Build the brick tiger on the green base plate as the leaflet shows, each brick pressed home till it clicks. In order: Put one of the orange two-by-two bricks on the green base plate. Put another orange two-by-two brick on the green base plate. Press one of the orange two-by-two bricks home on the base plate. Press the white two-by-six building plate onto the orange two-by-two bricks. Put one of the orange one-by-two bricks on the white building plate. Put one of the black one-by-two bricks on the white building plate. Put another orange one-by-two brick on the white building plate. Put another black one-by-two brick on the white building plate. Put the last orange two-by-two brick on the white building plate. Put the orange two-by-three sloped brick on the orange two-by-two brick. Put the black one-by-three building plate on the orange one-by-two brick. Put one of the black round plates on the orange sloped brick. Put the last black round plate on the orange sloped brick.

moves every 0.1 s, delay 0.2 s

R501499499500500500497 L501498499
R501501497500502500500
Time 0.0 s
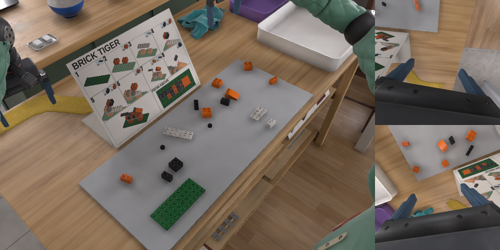C547 R528644504500600502423501436110e642641481 L400641393500600500424500435110e410639278

R500506495500504500490e498500500
R500512491500507500500e504496499
R500517488500511500493e506494499
R499521485500513500500e506493499
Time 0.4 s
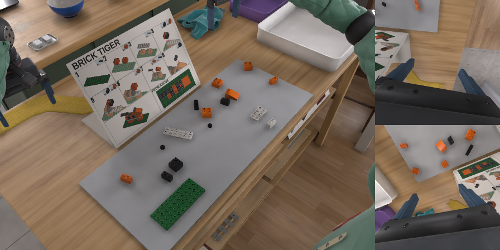C547 R528647501500600502419501441100e644640481 L400641393500600500424500435110e410639278

R499523485500514501493e506489499
R500524485500514501500e506494499
R500523485500515500492e502503500
R499525484500515500500
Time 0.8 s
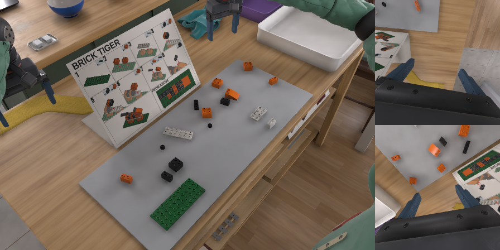C547 R528657495500600502409501459086e649635480 L400641392500600500424500435110e410638277

R498524486500514500494
R499524486499514500500
R500522487499513501500
R501517490500509501500
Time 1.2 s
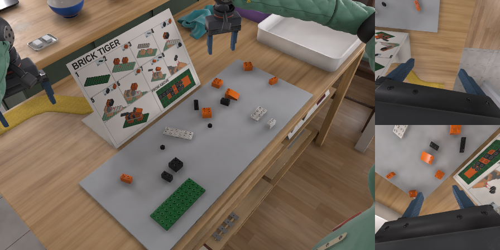C547 R527669489501600502402501481072e651639481 L400641393500600500424500435110e410639278

R501510493500506500500
R501505496500504500500
R500501498500501500497
R501499499500500500497
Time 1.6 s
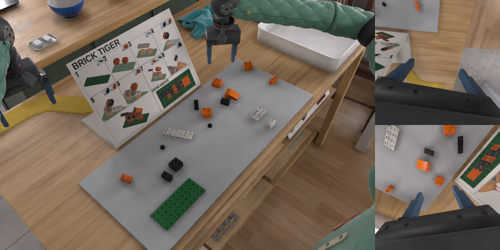C547 R527675486501600502400501491072e652642481 L400641392500600500424500435110e410639278

R501498499500500500497
hold
hold
hold
hold
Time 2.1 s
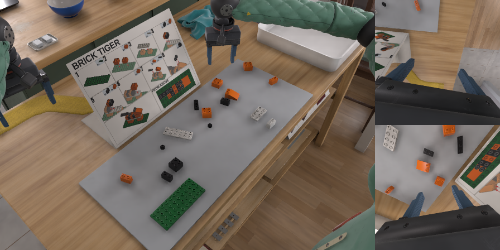C547 R527675486501600502400501491069e652642481 L400641392500600500424500435110e410639278

hold
R501498499
R501497499
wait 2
R501499500
R501501500500503500500
R501504500500506500497
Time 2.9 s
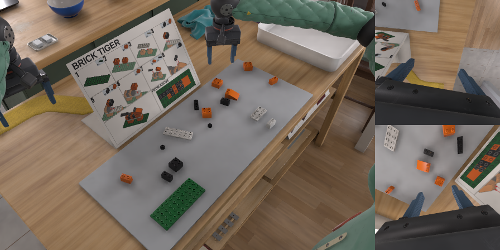C547 R527675486501600502400501491069e652642481 L400641392500600500424500435110e410639278

R500508501500509500500
R500510502500511500500
R500512503500513500500
R500512503500515501495e494505501
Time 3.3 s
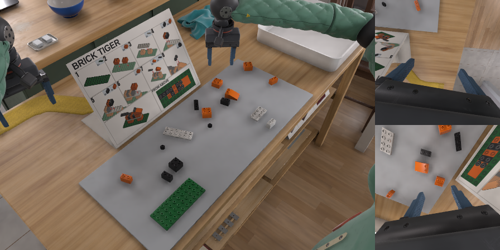C547 R527678487501600501400501504066e651643481 L400641392500600500424500435110e410639278

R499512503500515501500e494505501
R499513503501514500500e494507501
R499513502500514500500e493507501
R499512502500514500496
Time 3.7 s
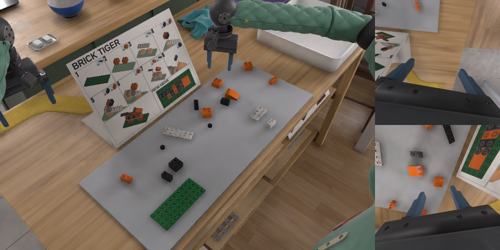C547 R526685488501600502404501527061e652645481 L400641392500600500424500435110e410639277

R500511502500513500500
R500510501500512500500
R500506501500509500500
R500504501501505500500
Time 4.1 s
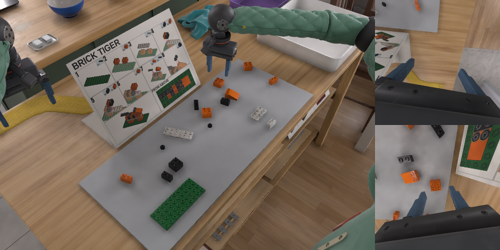C547 R526690489502600501410501544057e651646481 L400641392500600500424500435110e410639278

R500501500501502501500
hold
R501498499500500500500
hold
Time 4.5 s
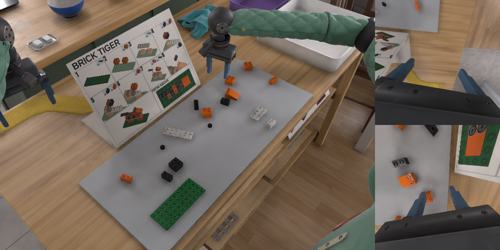C547 R525691490501600501413500550057e652647481 L400641392500600500424500435110e410639278

R502499500
R507500501
R513502502500501500500
R521505504
R526507505500501500500
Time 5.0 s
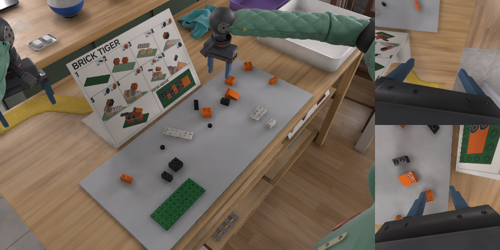C547 R528692490502600501414501551057e654648481 L400641393500600500424500435110e410639278

R522505504
R514502503
R506500501
hold
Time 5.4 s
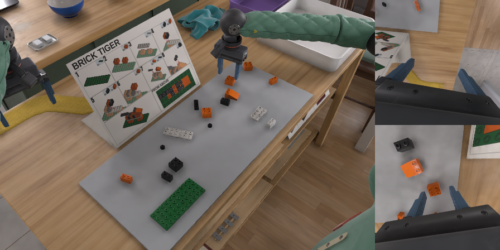C547 R537695492501600501414501551057e662649480 L400641392500600500424500435110e410639277

hold
L501499499
R501498499500500500497
R501500498500499500500
R502503497500498500497
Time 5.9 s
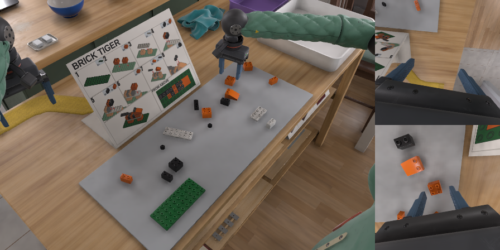C547 R537695492502600501414501551057e663649480 L400641393500600500424500435110e410639278

R503507497500497500500
R503509497500496500500
R501509498
R500509499
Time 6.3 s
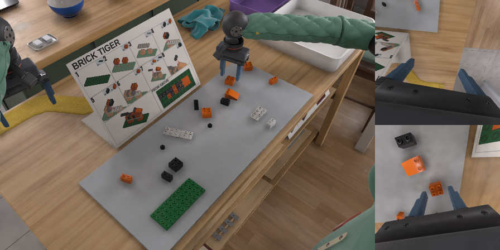C547 R538698492502600501412501548051e664651479 L400641393500600500424500435110e410639278

R500507499
R501504499
hold
hold
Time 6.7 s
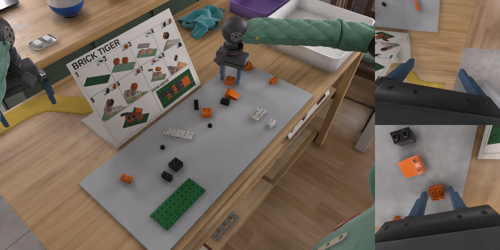C547 R538702491502600501412501547051e664652479 L400641393500600500424500435110e410639278

hold
R500498499500500500466
hold
hold
R501499500
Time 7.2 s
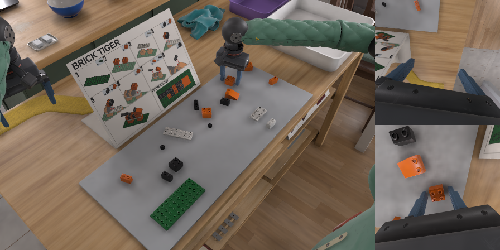C547 R538702491502600501412501547037e664652479 L400641393500600500424500435110e410639278

hold
hold
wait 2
R501491499
R501483498e495493501 Le500502508
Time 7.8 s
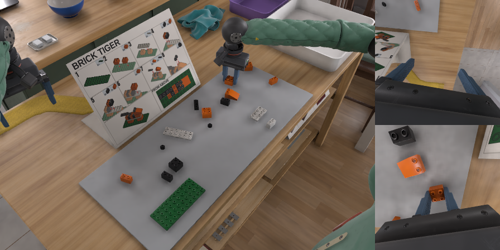C547 R538702491502600501412501547031e664652479 L400641393500600500424500435110e410639278

R499474493 L501498499
R496470486
R492479473500501500500
R489490462500502500500
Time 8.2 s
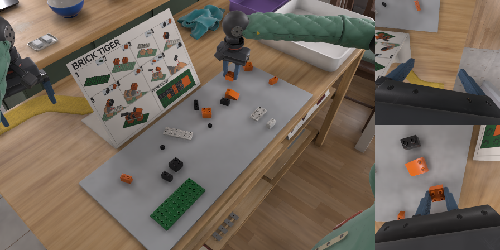C547 R537694489502600501412501547031e664649479 L400641393500600500424500435110e410639278

R487498458500503500500
R486499457e478498503
R486499457499502500500 Le501500505
R486498457499503500500
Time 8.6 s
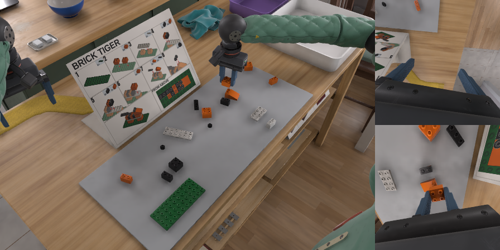C547 R532691471502600502413501550031e657647480 L400641393500600500424500435110e410640278

R486497457
R486500457500502500500
R485499458500503500500
R485499458500503501500
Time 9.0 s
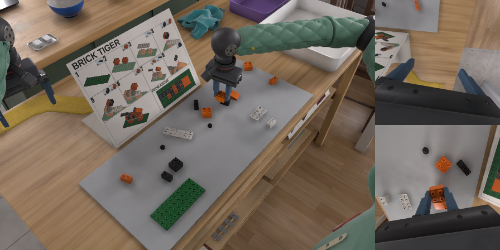C547 R525690452502600501415501553031e647645481 L400641392500600500424500435110e410638277

R486499459499502501500
R487499459499502500500
R486498459500502500500
R485498457500502500500
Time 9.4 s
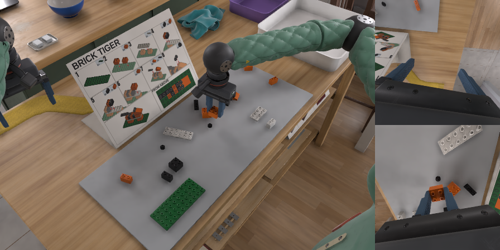C547 R519690436501600501417501556031e638645482 L400641392500600500424500435110e410638277

R486497458500502500500e463497497
R487496458500503500500
R487496457
R487497458499502501500
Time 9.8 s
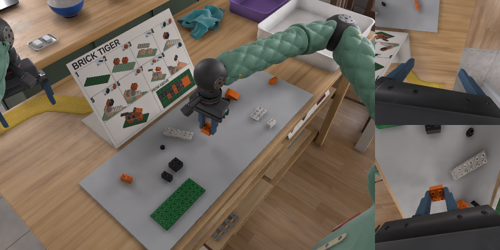C547 R512690415502600502420501560031e618643480 L400641392500600500424500435110e410638277

R487498458499503501500
R487499458
R487499458500502500500e458498488
R487499459500503500500e461497488
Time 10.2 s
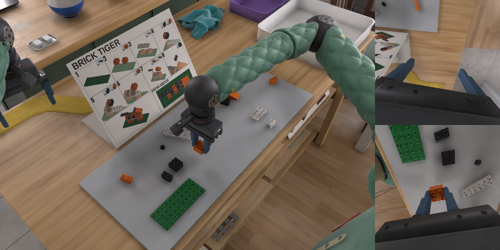C547 R506689396502600501422501562031e601642477 L400641392500600500424500435110e410638278

R486500457
R487501459500502500500
R490505463
R493509471499502501500
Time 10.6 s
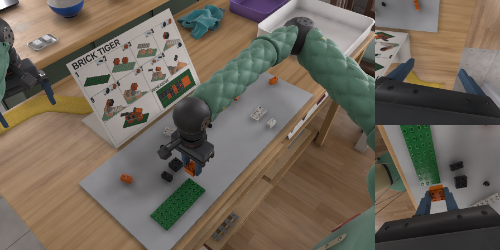C547 R499690377502600501424501565031e583640470 L400641392500600500424500435110e410638278

R497511485
R500511495
R501507499500500500500
R501502500
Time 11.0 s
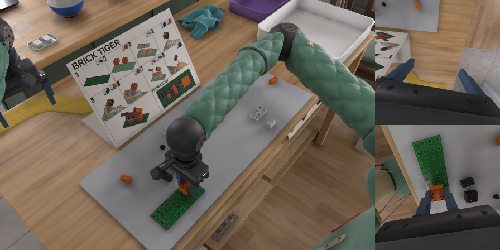C547 R497695369502600500425501566031e576643467 L400641392500600500424500435110e410638278

hold
hold
R501500500
R501502500
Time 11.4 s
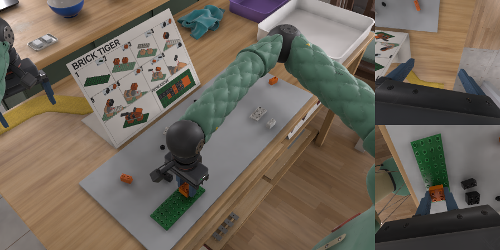C547 R497696369502600501425501566031e575643467 L400641392500600500424500435110e410638278

R500504500
R500504499
R501503499
R501501499
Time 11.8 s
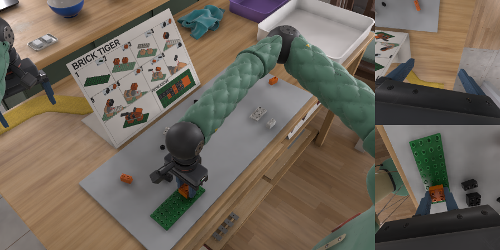C547 R496698369502600501425501566031e575645467 L400641392500600500424500435110e410638278

hold
hold
R501499500
R501502500
R502504499
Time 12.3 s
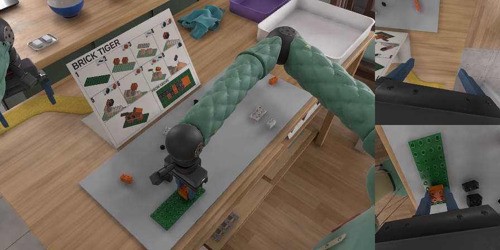C547 R496699369502600501425501566031e575645466 L400641392500600500424500435110e410638278

R502505499
R502507499
hold
R502508500
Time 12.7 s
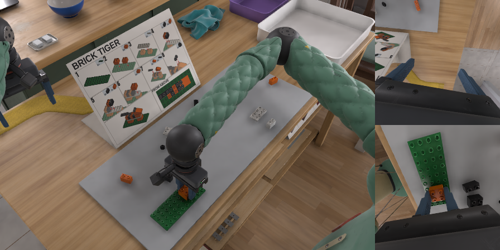C547 R496699369501600501425500567031e575646467 L400641392500600500424500435110e410638278

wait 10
R502506500
R502504500
R502503500
R502502501
R503501500
R503501499
